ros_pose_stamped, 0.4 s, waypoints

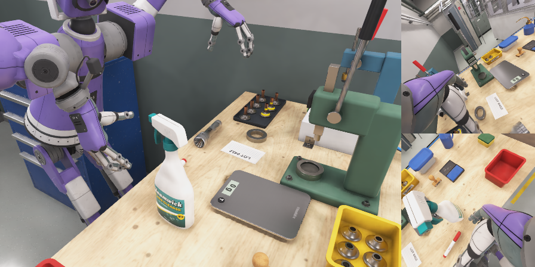R 399 -192 195, 13 79 -60, 32 -60 -73, 96, tips 15 -12 123, 21 106 124, 4 106 125, -13 107 122. L 456 192 313, 0 0 -100, -100 0 0, 96, tips 15 12 123, 21 -106 124, 4 -106 125, -13 -107 122. Camera 830 -588 555, -44 73 -52, 86 51 0
right_pose: {position: {x: 0.3989, y: -0.1920, z: 0.1946}, orientation: {x: -0.886, y: -0.117, z: -0.128, w: 0.430}}
right_gripper: {position: 0.0960}
right_thumb: {thumb_x: 0.0150, thumb_y: -0.0120, thumb_z: 0.1231}
right_index: {index_x: 0.0211, index_y: 0.1057, index_z: 0.1242}
right_middle: {middle_x: 0.0040, middle_y: 0.1064, middle_z: 0.1253}
right_ring: {ring_x: -0.0125, ring_y: 0.1067, ring_z: 0.1216}
left_pose: {position: {x: 0.4565, y: 0.1923, z: 0.3129}, orientation: {x: -0.707, y: 0.707, z: 0.000, w: 0.001}}
left_gripper: {position: 0.0960}
left_thumb: {thumb_x: 0.0150, thumb_y: 0.0120, thumb_z: 0.1231}
left_index: {index_x: 0.0211, index_y: -0.1056, index_z: 0.1242}
left_middle: {middle_x: 0.0040, middle_y: -0.1062, middle_z: 0.1253}
left_ring: {ring_x: -0.0126, ring_y: -0.1069, ring_z: 0.1215}

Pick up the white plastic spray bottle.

right_pose: {position: {x: 0.4119, y: -0.1765, z: 0.1829}, orientation: {x: -0.933, y: -0.041, z: -0.147, w: 0.325}}
right_thumb: {thumb_x: 0.0149, thumb_y: -0.0120, thumb_z: 0.1231}
right_index: {index_x: 0.0211, index_y: 0.1056, index_z: 0.1243}
right_middle: {middle_x: 0.0039, middle_y: 0.1063, middle_z: 0.1253}
right_ring: {ring_x: -0.0126, ring_y: 0.1067, ring_z: 0.1216}
left_pose: {position: {x: 0.4562, y: 0.1928, z: 0.3130}, orientation: {x: -0.707, y: 0.707, z: 0.000, w: 0.000}}
